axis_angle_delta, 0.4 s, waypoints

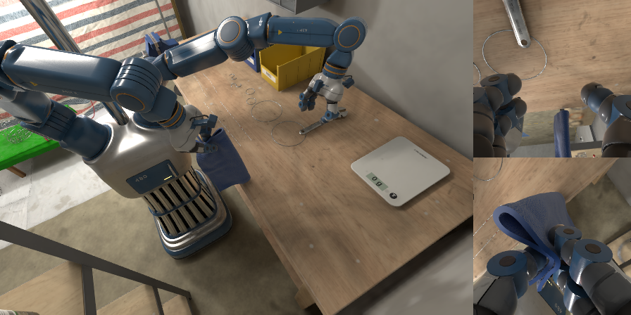R 436 218 219, 2 33 -94, 72 -66 -22, 0, tips 0 -11 117, 19 5 118, -14 9 120. L 440 573 135, 3 -34 -94, 100 -6 5, 56, tips 0 40 116, 15 -38 117, -15 -38 117. Camera 825 170 642, -58 18 -80, 47 87 -14

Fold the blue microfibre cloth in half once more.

right position: 0.0 0.3 -0.7; rotation: 0.09 0.34 -0.94 16.5; thumb: 0.0 1.6 -1.1; index: -0.4 -0.8 -0.4; middle: -0.1 -1.2 -0.6
left position: 0.0 0.0 0.0; thumb: 0.0 0.0 0.0; index: 0.0 0.0 0.0; middle: 0.0 0.0 0.0
